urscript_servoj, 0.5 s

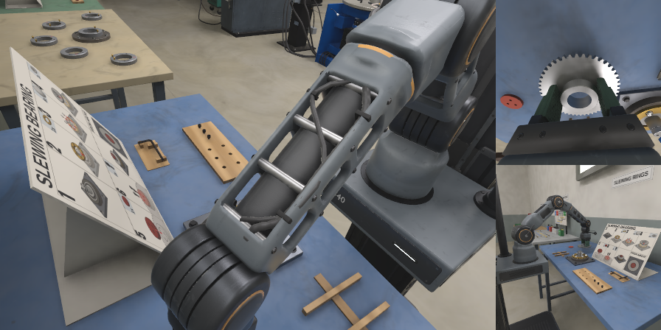R joints -11 44 80 0 55 11, 593 105 69, 0 0 -100, 0 -100 0, 58. Torso joints 505. Base. Camera 652 214 482, -47 -61 -63, -83 55 8
servoj([-0.1943, 0.7683, 1.4044, -0.0033, 0.9657, 0.1987])
rq_move(98)
set_torso([0.505])
set_base([0.000, 0.000, 0.0000])

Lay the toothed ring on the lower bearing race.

servoj([-0.1210, 0.5133, 1.6925, -0.0029, 0.9348, 0.1253])
rq_move(125)
set_base([0.000, 0.000, -0.0005])
